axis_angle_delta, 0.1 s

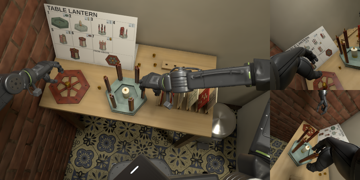R 440 -59 241, -1 -1 -100, 54 84 -1, 42, tips 13 11 105, 18 66 105, 4 66 105, -11 65 102, -24 62 92. L 532 298 260, 3 -27 -96, -88 45 -16, 30, tips 12 -18 105, 20 -60 105, 6 -61 105, -8 -34 55, -18 -33 50. Base. Camera 151 25 1063, 34 -3 -94, -9 -100 0

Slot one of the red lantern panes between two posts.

right position: 1.3 -6.5 -0.5; rotation: 0.04 -0.04 1.00 12.0; gripper: 2.7; thumb: 0.0 1.0 0.0; index: 0.0 -0.5 0.0; middle: 0.0 -0.5 0.0; ring: 0.0 -0.5 0.0; little: 0.0 -0.2 0.0
left position: 0.0 0.0 0.0; rotation: 0.81 0.44 -0.39 0.1; gripper: 2.9; thumb: 0.0 0.0 0.0; ring: 0.0 0.0 0.0; little: 0.0 0.0 0.0
